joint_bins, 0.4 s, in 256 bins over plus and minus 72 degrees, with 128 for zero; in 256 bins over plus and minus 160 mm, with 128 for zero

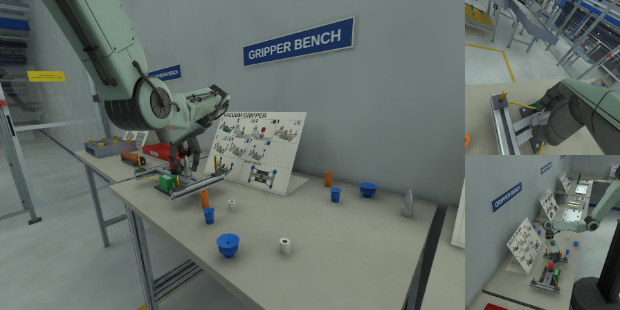R joints 4 19 77 37 -102 -96, 554 84 954, 0 0 -100, -14 99 0, 30, tips 20 31 149, 31 81 150, 8 81 150, -13 48 79. Torso joints 841. Base. Camera -126 -319 1193, 92 31 -26, 30 -95 -7

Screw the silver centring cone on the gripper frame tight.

128 128 129 128 128 128 43 128 133 128 128 124 128 128 125 128 128 128 128 128 128 128 128
